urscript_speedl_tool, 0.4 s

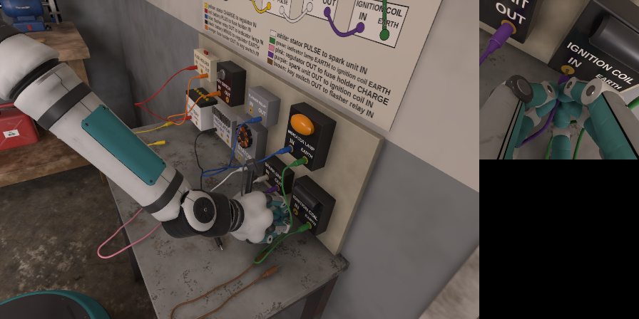R 114 489 457, 71 52 49, 32 38 -87, 7, tips 0 -12 146, 8 -3 145, 6 8 145, -5 11 145, -10 -5 145. Base. Camera 553, 3 59 80, 100 -5 0

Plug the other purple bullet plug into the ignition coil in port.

speedl(in_tool([0.004, -0.002, 0.009, 0.00, 0.00, 0.00]), a=5)
rq_move(255)
set_thumb([0.000, 0.000, 0.000])
set_index([0.000, 0.000, 0.000])
set_middle([0.000, 0.000, 0.000])
set_ring([0.000, 0.000, 0.000])
set_little([0.000, 0.000, 0.000])
set_base([0.000, 0.000, 0.000])
